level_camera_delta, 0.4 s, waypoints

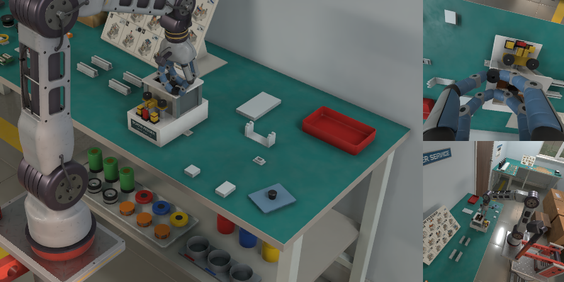R -65 945 1524, 3 100 6, -88 0 48, 18, tips 18 -17 146, 18 17 146, -18 5 142, -18 -5 142. Base. Camera 1100, 1 59 80, 100 -2 0

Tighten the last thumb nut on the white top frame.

R505500497500538500485t500524488i500468482m500481489r500519489 B500500500
